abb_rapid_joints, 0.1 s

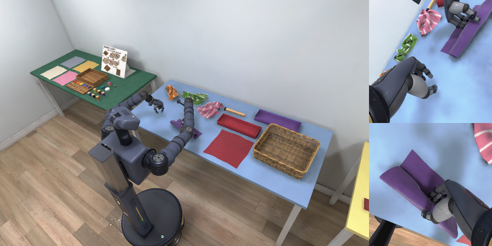R joints 80 -4 -65 35 71 -106 39, 576 0 47, -76 1 -65, 65 -2 -76, 26, tips 17 20 125, 22 62 127, 3 60 127, -13 56 122, -28 53 110. L joints 65 53 -52 100 73 -78 9, 571 249 102, -7 4 -100, -85 51 8, 10, tips 15 -29 124, 15 -65 125, 6 -43 74, -10 -40 66, -21 -39 59. Torso joints 581. Base. Camera -409 -896 1336, 54 49 -69, 59 -80 -10
T_ROB_R: MoveAbsJ [79.7,-4.1,-65.2,35.4,70.6,-105.6,38.5], vmax, fine, tool0;
T_ROB_R: g_MoveTo 25.9;
T_ROB_R: Set_thumb [17.5,19.8,125.0];
T_ROB_R: Set_index [21.7,61.7,126.5];
T_ROB_R: Set_middle [3.3,59.6,127.0];
T_ROB_R: Set_ring [-12.7,55.8,122.3];
T_ROB_R: Set_little [-27.6,52.5,109.6];
T_ROB_L: MoveAbsJ [65.5,53.4,-52.1,100.1,73.4,-77.7,8.7], vmax, fine, tool0;
T_ROB_L: g_MoveTo 10.3;
T_ROB_L: Set_thumb [14.9,-28.7,124.2];
T_ROB_L: Set_index [15.1,-64.8,125.0];
T_ROB_L: Set_middle [6.4,-43.3,74.0];
T_ROB_L: Set_ring [-9.9,-40.1,65.9];
T_ROB_L: Set_little [-21.0,-38.9,59.5];
Set_torso [581.3];
Set_base [0.0,0.0,0.0];

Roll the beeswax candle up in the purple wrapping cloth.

T_ROB_R: MoveAbsJ [83.6,-8.6,-72.5,23.2,79.4,-106.3,32.8], vmax, fine, tool0;
T_ROB_R: g_MoveTo 11.3;
T_ROB_R: Set_thumb [16.5,40.3,120.4];
T_ROB_R: Set_index [20.9,50.9,123.1];
T_ROB_R: Set_middle [4.1,51.1,123.5];
T_ROB_R: Set_ring [-12.3,53.1,121.2];
T_ROB_R: Set_little [-27.6,53.2,109.5];
T_ROB_L: MoveAbsJ [66.2,53.3,-51.9,99.9,73.9,-78.5,8.7], vmax, fine, tool0;
T_ROB_L: g_MoveTo 10.4;
T_ROB_L: Set_thumb [14.8,-28.9,124.2];
T_ROB_L: Set_index [14.8,-64.9,124.9];
T_ROB_L: Set_middle [6.3,-43.4,74.3];
T_ROB_L: Set_ring [-10.0,-40.0,65.8];
T_ROB_L: Set_little [-20.7,-38.8,59.5];
Set_torso [574.0];
